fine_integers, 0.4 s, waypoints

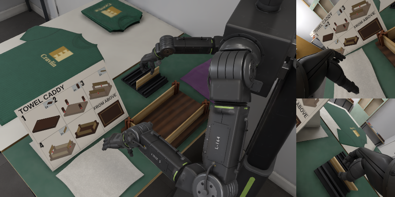R 498 -148 127, -5 1 -100, 100 1 -5, 26, tips 13 20 105, 18 59 105, 3 59 105, -10 59 102, -23 61 92. L 379 309 151, 0 0 -100, -100 0 0, 81, tips 13 11 103, 17 -88 105, 4 -90 105, -11 -90 102, -23 -88 86. Base. Camera 7 800 1106, 31 -60 -74, -89 -46 0
49796,-14834,12672,-21844,-21958,454,2623,1259,2007,10455,1793,5883,10535,312,5898,10549,-1014,5949,10180,-2336,6054,9203,37867,30939,15131,-22190,22221,-31,8060,1265,1051,10304,1748,-8793,10462,351,-8950,10518,-1060,-8995,10220,-2337,-8764,8556,0,0,0

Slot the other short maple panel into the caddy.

51603,-18782,9950,-23883,-19720,515,2599,1227,2043,10457,1791,5889,10533,314,5904,10546,-1012,5955,10177,-2332,6071,9204,37857,30940,15130,-22186,22205,-28,8060,1261,988,10372,1751,-8932,10392,355,-8967,10516,-1072,-8981,10199,-2329,-8768,8552,-19,6,1
